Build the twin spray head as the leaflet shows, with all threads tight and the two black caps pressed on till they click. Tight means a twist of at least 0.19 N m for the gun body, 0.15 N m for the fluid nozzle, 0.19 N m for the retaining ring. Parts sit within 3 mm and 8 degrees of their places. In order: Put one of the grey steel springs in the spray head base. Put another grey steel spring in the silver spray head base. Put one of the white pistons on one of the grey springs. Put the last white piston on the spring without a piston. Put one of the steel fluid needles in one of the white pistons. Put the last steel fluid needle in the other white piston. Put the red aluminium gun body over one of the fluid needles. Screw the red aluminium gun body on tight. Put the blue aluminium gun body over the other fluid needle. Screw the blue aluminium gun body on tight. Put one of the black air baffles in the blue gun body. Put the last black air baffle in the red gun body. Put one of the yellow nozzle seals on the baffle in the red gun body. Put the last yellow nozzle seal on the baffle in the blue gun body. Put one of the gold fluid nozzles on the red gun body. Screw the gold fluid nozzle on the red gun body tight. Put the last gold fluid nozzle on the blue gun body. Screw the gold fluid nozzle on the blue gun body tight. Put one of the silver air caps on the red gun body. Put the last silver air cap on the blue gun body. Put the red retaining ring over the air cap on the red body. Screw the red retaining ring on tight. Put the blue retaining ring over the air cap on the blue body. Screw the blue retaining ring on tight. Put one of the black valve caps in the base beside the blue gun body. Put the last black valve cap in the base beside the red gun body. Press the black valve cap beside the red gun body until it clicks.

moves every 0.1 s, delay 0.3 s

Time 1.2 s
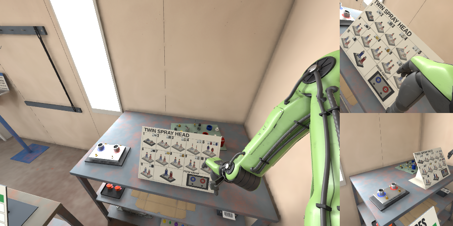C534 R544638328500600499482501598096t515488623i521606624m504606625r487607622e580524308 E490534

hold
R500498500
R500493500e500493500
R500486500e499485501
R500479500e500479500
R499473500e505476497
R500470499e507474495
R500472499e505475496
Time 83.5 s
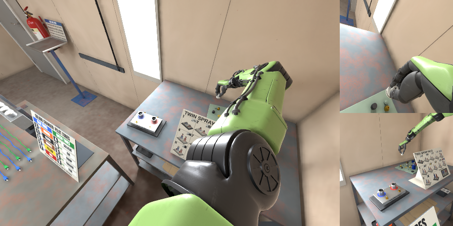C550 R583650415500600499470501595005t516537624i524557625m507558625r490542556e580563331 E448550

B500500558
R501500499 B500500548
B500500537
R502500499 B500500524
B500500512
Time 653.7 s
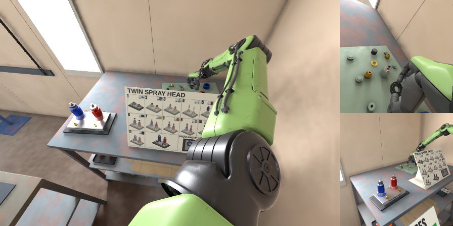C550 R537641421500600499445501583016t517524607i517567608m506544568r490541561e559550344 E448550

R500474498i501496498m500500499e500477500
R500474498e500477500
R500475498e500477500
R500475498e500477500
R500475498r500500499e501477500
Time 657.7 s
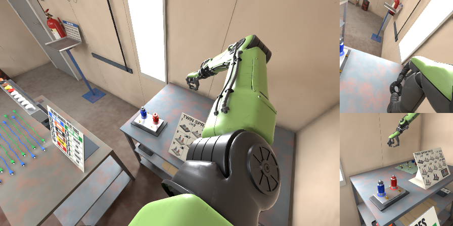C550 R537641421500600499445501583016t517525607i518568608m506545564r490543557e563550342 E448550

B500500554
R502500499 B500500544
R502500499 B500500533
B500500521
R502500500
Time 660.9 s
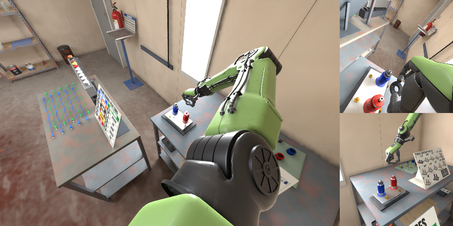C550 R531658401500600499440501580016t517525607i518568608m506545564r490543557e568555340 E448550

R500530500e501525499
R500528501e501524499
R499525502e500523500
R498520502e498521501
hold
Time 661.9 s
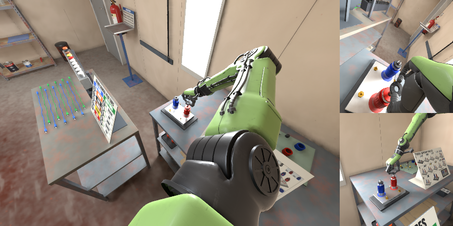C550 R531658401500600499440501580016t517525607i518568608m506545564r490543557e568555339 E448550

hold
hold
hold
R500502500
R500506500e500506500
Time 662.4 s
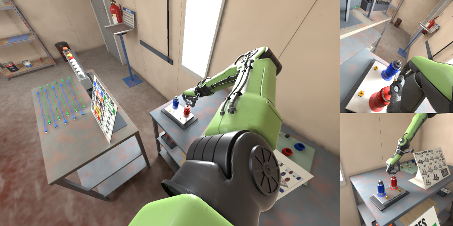C550 R531659401500600499440501580016t517525607i518568608m506545564r490543557e568556339 E448550

R500509500e500509500
R500507501e499507500
hold
hold
hold
hold
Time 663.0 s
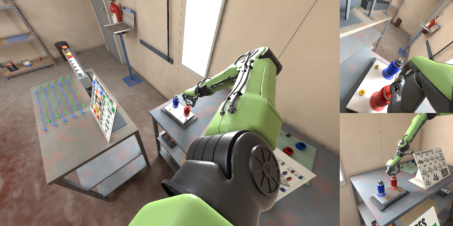C550 R531659401500600499440501580016t517525607i518568608m506545564r490543557e568556339 E448550

R500500499
R499500499
R499500499
R499500499
hold
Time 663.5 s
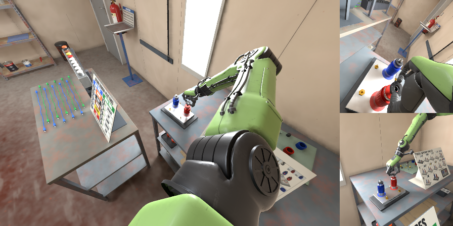C550 R531658402500600499440501580016t517525607i518568608m506545564r490543557e568556340 E448550

hold
hold
hold
hold
hold
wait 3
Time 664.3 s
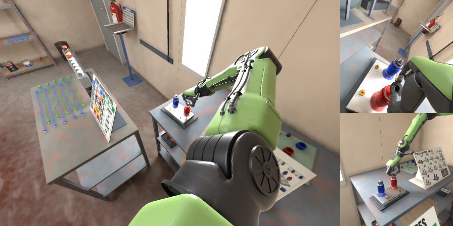C550 R531659401500600499440501580016t517525607i518568608m506545564r490543557e568556339 E448550

R499499501500501500500
hold
R500500500500501500500
R500500499
hold
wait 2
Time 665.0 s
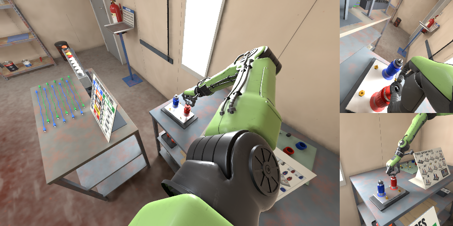C550 R531659402500600499441501581016t517525607i518568608m506545564r490543557e568555340 E448550

R501500500
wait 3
R499501500
R499507500e500507500
R500513500e500513500
R500514500e500514500
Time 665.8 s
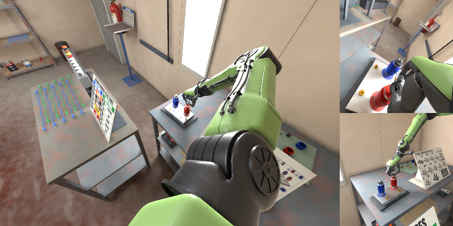C550 R531659402500600499441501581016t517525607i518568608m506545564r490543557e568555340 E448550

hold
hold
hold
hold
Rt500502499i500496498
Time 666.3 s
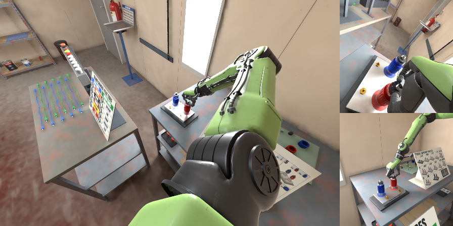C550 R531658402500600499441501581016t518525607i518568608m506545564r490543557e567555340 E448550

Rt500501500i500498500
Rt500499500i500501500
Rt499498500i500502500
Rt500496501i500504500
Rt500495500i500505500
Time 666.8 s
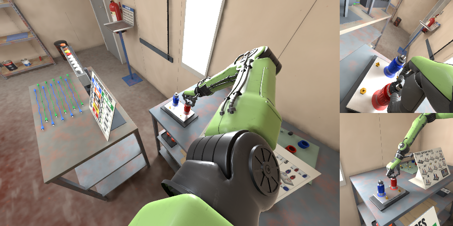C550 R531658402500600499441501581016t518525607i517568608m506545564r490543557e567555340 E448550

Rt499496500i499505500m500499504r500499504
Rt499498499m500499507r500498506
Rm500499507r500498506
Rm500500505r500499505
Rm500500503
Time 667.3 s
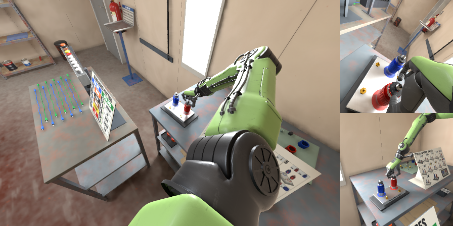C550 R531659402500600499441501581025t517519607i517574608m506544567r490542559e568555340 E448550

Rm500500502
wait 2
R500499499
R500493499e500494500
R500485500e500486500
R500477500e499479500
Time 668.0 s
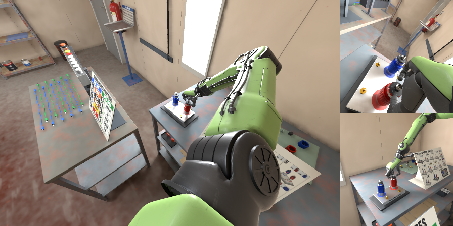C550 R531659402500600499441501581025t516519606i516575608m506543574r490540566e568555340 E448550

R500472499e499476501
R500470499e499476501
R500471498e499476500
R500473497e500477500
R501474497e500477500
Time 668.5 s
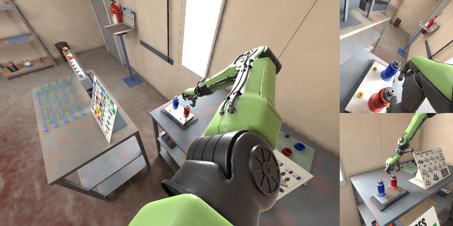C550 R531658402500600499441501580025t516519606i516575608m506543574r490540566e567557340 E448550

R501473497e500477500
R501476497e500478500
R501482497e501481499
hold
hold
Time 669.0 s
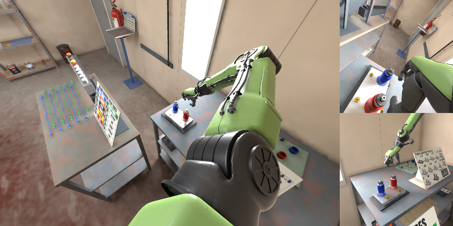C550 R531658402499600499440501580025t516519606i516575608m506543574r490540566e567556340 E448550

hold
hold
hold
hold
B500500495
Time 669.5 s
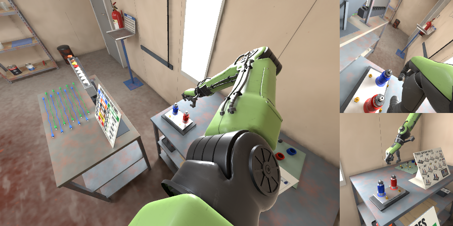C550 R531659401500600499441501581025t516519606i516575608m506543574r490540566e568556339 E448550

B500500485
B500500472
R502500500 B500500461
B500500451
B500500442
B500500434
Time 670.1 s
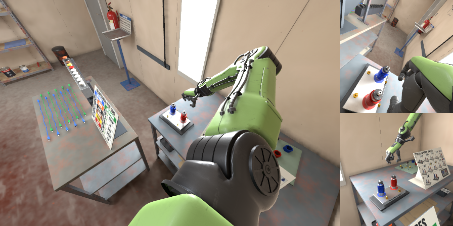C550 R531659401500600499441501581025t516519606i516575608m506543574r490540566e568555339 E448550

R501500500 B500500428
B500500423
B500500419
B500500417
B500500416
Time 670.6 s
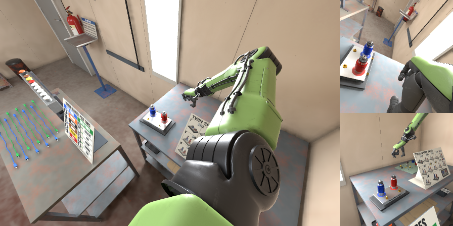C550 R532659402500600499441501581025t516519606i516575608m506543574r490540566e568556339 E448550

B500500418
B500500422
B500500427
B500500432
B500500439
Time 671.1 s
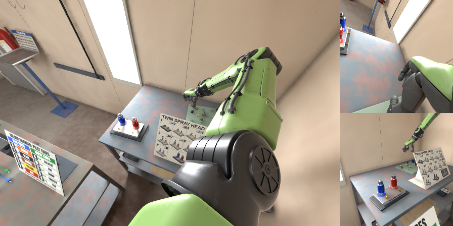C550 R532659402500600499441501581025t516519606i516575608m506543574r490540566e571556338 E448550

B500500449
R498499500 B500500459
B500500469
B500500480
R498500499
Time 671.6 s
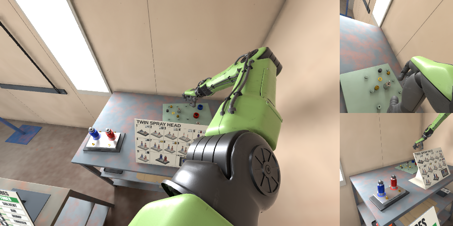C550 R532659402500600499441501581025t516519606i516575608m506543574r490540566e568556339 E448550

hold
hold
R499499500
hold
hold
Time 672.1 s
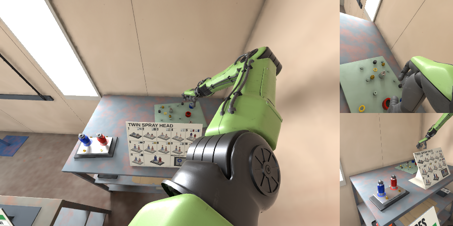C550 R531659402500600499441501581025t516519606i516575608m506543574r490540566e568556340 E448550

hold
R499500499500498500500t500501500i500499499
R498500497500497500500t500503500i500496499m500500499r500500499
R498500496500495500500t500501500i500499500m500500501r500500501
R498500495499492500500t500502500i500498500m500500499r500500499
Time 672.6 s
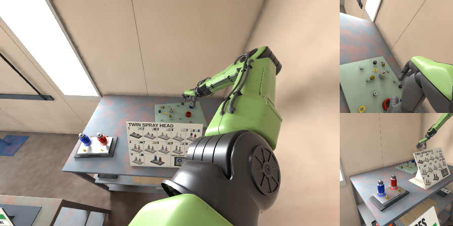C550 R531658402500600499441501581025t516519606i516575608m506543574r490540566e568555340 E448550

R498500494499490500500m500500501r500500501
R498500493500490500500t500500499i500498500m500501500
R498500493500490500500t501503499i501495499m500500498r500500498
R498500492500489500500t500501500i500499500m500500501r501500500
R498500493500490500500i500501501m500500501r500500501
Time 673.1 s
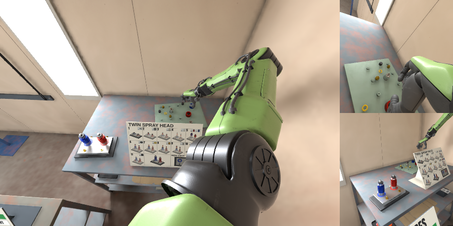C550 R530658399500600498431501572021t516522606i517572607m506543574r490540566e568556339 E448550

R498500494500491500500
R498500495500493500500i500501500
R498500496500495501500
hold
hold
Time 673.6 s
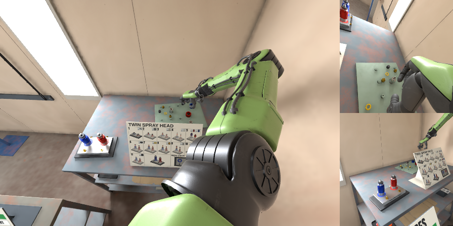C550 R529659396501600499419501559019t516523606i517571608m506544574r490540566e569557338 E448550

hold
R500501501
R500506500e499506500
R500512500e500512500
R500518500e500518500
R500523501e500522500
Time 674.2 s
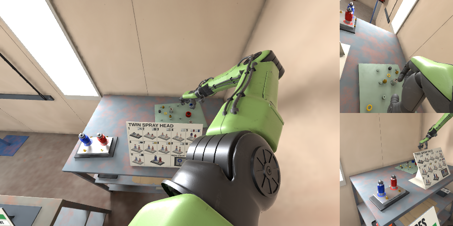C550 R529659395500600499418500557019t516523606i517571607m506544574r490540566e570557338 E448550

R499528501e501524499
R499529500e502525499
R499528501e501524499
R499526501e500523500
R499526502e500523500
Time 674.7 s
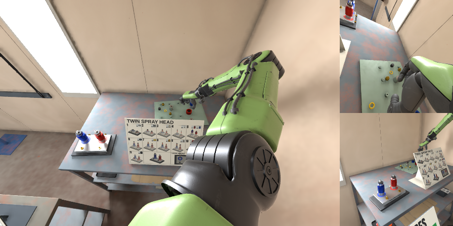C550 R529659395500600500418500557019t516523606i517571607m506544574r490540566e570557338 E448550

R499526502e500523500
R499526502e500523500
R499527502e500523500
R499526502e500523500
R499526502e500523500
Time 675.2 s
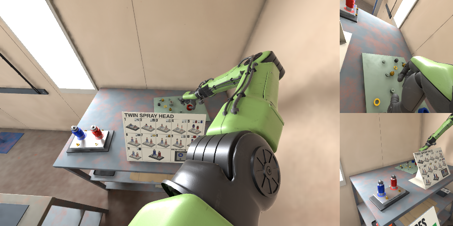C550 R529659395500600500418500557019t516523606i517571607m506544574r490540566e570559338 E448550

R499525502e500523500
R499525502e500523500
R499522502e499522501
R499517502e498518502
R499510501e498510501
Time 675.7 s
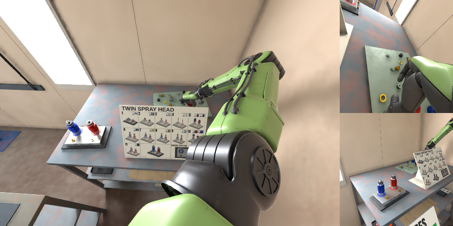C550 R529660395500600500418500557019t516523606i517571607m506544574r490540566e570558338 E448550

hold
hold
R500499499
R500499500
R500499501
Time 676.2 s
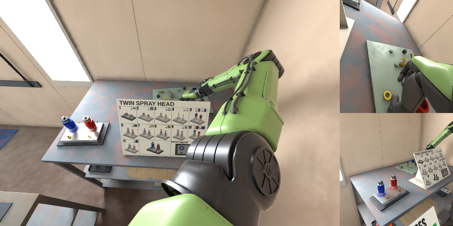C550 R529658395500600499418501557019t516523606i517571607m506544574r490540566e570557338 E448550

hold
hold
hold
R500502500
R500509500e500508500
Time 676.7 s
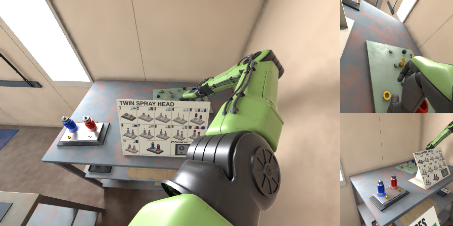C550 R529658395500600499418501557019t516523606i517571607m506544574r490540566e570557338 E448550

R500518500e500517500
R500525500e500523500
R500526500e500524500
R500523500e500523500
R499516500e499516500
hold
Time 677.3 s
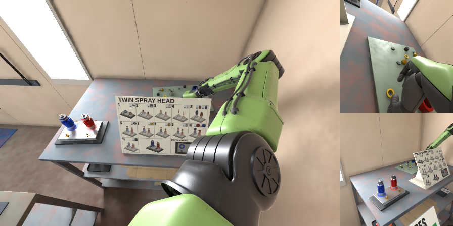C550 R529658395500600499418501557019t516523606i517571607m506544574r490540566e570557338 E448550

hold
Rt501500501
Ri500502502
Ri499502502
Rt501505500i500496501
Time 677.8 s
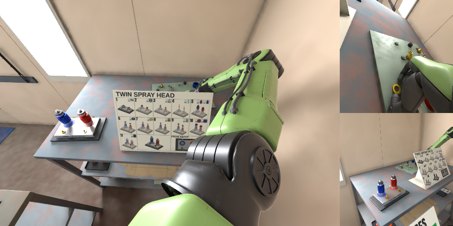C550 R528658396500600499418501557019t516523606i517570607m506544574r490540566e570557339 E448550

hold
Ri501496501
Rt500502500i500496501
R501501499i500496501
Rt500502500i500496500
Rt500503500i500496500
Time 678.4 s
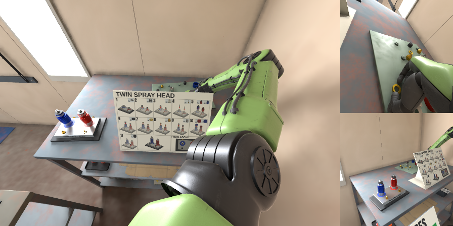C550 R528658396500600499418500557013t517527606i518566607m506544574r490540566e570557339 E448550

R501500499t500504500i500496500
R501495499t500499500i500500501e500493500
R501486499t500501499i500498499m500500498r500500498e500485500
R500478500t501502499i501497498m500500497r500500497e500478500
R500475499t501504499i501496498m500500497r500500497e500476500
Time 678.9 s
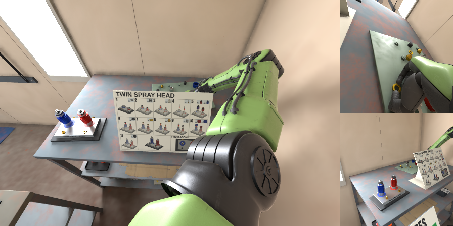C550 R528658396500600499418500557008t517530606i518562608m506544574r490540566e570557338 E448550

R500479499t500500501i500500501m500499500r501500500e500479500
R500487499t500504501i500497502m500500503r500500502e500486500
hold
Rt500504500i500495500
Rt500503500i501494500r500500501
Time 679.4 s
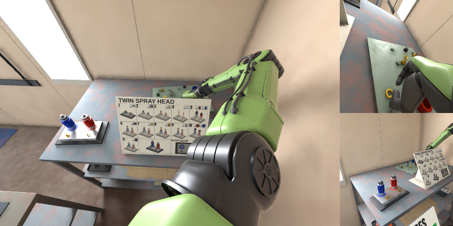C550 R529658396500600499418500557003t518532606i519559607m506543571r490540564e570557338 E448550

hold
Rt500502500
Rt499493499i498512499
R499499501t499486500i498519499
R499498501t499487501
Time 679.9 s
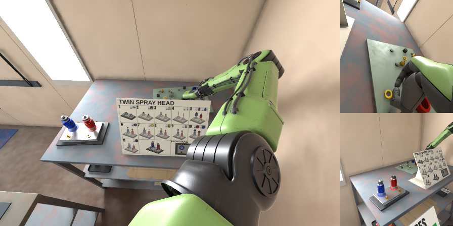C550 R529658395500600499418501557000t518537607i519553608m506544574r490540566e570557338 E448550

R499498502i499508500
Rt500497500
Rt500499499
hold
hold
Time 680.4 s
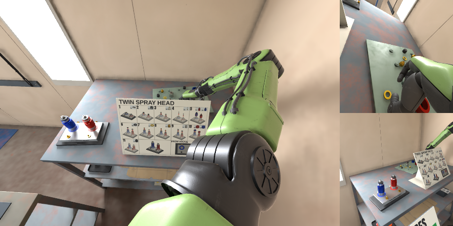C550 R528658396500600499418501557018t517524607i517570608m506544574r490540566e569557338 E448550

R500502500
R500508500e500507500
R500516500e500516500
R499522500e500521500
R499524500e500523500
R499520501e499519500
R500511500
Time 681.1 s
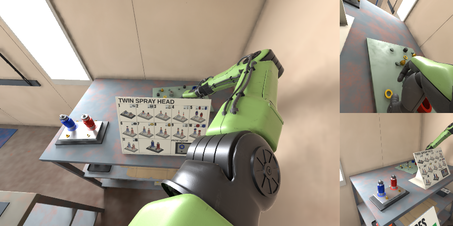C550 R529658396500600499418501557019t517523606i517571608m506544574r490540566e569557339 E448550

R500503500
hold
hold
Rt500501500i500499500
Rt500505500i500495500
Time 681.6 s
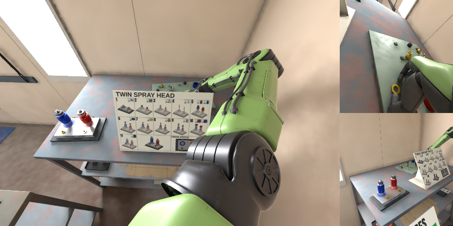C550 R528658396500600499418500557019t517523606i517571608m506544574r490540566e569557339 E448550

hold
Ri501495500
Rt501502500i501495500
Ri501495500
Rt500502500i500495500
Rt500503500i500495500
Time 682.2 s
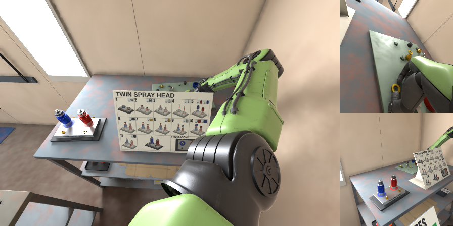C550 R528658396500600499418500557011t517528606i518565608m506544574r490540566e569557339 E448550

Rt500499500i500499500
Rt500502498i500498498m500500498r500500498
Rt501503498i501497498m500500497r500500497
Rt501504499i501496499m500500497r500500497
Rt500503499m500500497r500500497
Rm500500497r500500497
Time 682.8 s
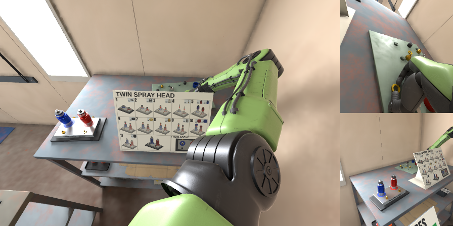C550 R528658396500600499418500557008t517529606i518561608m506544574r490540566e569557339 E448550

Ri500495498m500500497r500500497
hold
Rm500500497r500501497
hold
hold
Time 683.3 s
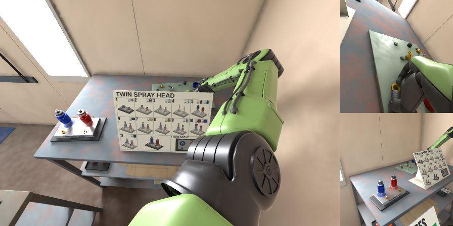C550 R528657396500600499418500557007t518531606i518561608m506544569r490541561e569557339 E448550

Rm500501498r500501499
R500497500e500495500
R500492500e500491500
R500490499e500490500
hold
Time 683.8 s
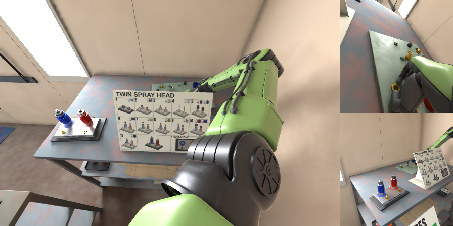C550 R528657396500600499418500557007t518531606i518561608m506544565r490542558e569557339 E448550

hold
hold
hold
hold
hold
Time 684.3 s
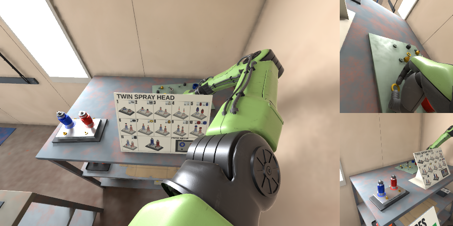C550 R528658396500600499418501557007t518531607i518561608m506545564r490542557e569557339 E448550

R500496500e500496500
R500492500e500491500
R500486500e500486500
R500481499e500481500
R500476499e499477501
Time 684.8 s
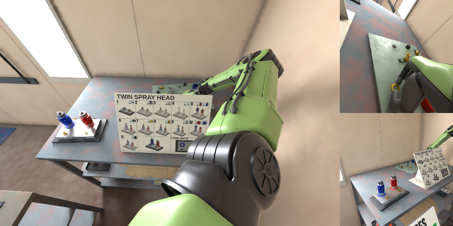C550 R528658396500600499418501557007t518531607i518561608m506545564r490542557e569557338 E448550

R500472499e498475501
R500471499e498475501
R500472499e499476501
R500474498501501499500e499477500
R500475498e500477500
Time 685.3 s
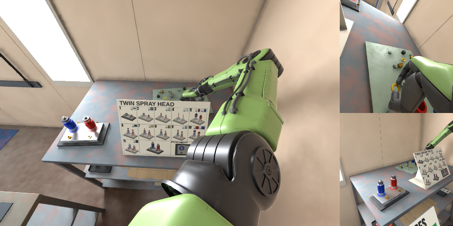C550 R528657396500600498417501556007t518531607i518561608m506545564r490542557e569558339 E448550

R501474497e500477500
R501474498e500477500
R501474498e500477500
R500475498e500477500
R500474497e500477500
